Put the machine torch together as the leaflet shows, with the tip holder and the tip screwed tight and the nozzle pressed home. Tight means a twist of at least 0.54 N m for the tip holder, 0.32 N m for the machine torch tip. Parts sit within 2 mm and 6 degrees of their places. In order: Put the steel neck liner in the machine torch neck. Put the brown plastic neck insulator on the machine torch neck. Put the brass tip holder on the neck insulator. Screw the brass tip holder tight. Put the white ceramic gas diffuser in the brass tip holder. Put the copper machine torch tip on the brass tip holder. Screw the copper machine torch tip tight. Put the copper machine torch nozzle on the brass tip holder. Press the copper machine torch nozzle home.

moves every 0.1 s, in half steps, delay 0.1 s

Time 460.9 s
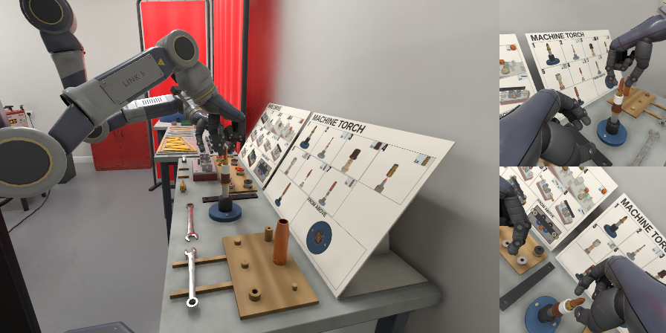C518 R485537392498600501587501550003t507534624i523560625m506545572r490541565l479540558e421527327 L468544425503575434404520519025t515473624i523433626m506433626r490460566l479460559e377533433

Rt502507499i499493499
Rt506509499i495491498
Rt507508499i495492498
Rt507505500i497496499
Rt507504499i498497499
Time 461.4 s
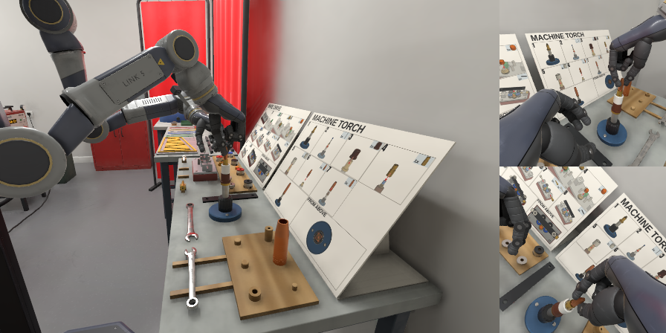C518 R485537392498600501587501550000t507540624i523553625m506545572r490541565l479540558e421527327 L468544425503575434404520519025t515473624i523433626m506433626r490460566l479460559e377533433

Ri498497498
R498500498t508505498
Ri497496498
Rt508506498
Rt509506498i498495498
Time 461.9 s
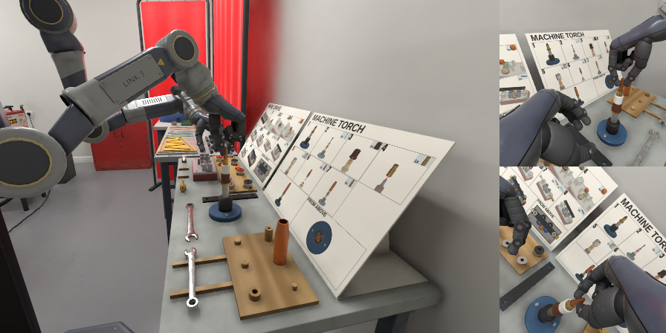C518 R485537392498600501587501550000t509538624i519555625m506545572r490541565l479540558e421527327 L468544425503575434404520519025t515473624i523433626m506433626r490460566l479460559e377533433

Ri498494498
hold
Rt502498500i499503500
Rt501495500i501505500
Rt499496500i502505500
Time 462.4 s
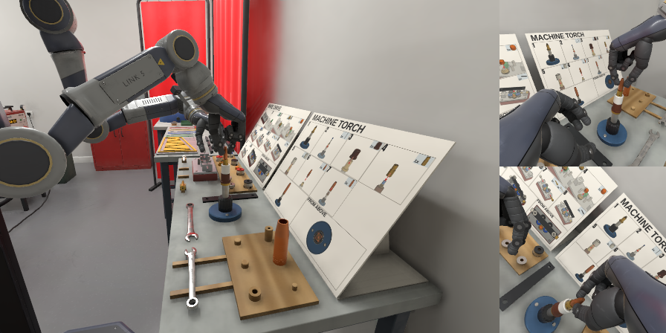C518 R485537392499600501587501550001t513535624i516558625m506545572r490541565l479540558e421527327 L468544425503575434404520519025t515473624i523433626m506433626r490460566l479460559e377533433

Rt496498500i505502500
Rt492502500i507498500
Rt491505500i508496500
Rt494506499i505495499
Rt500507499i500494499
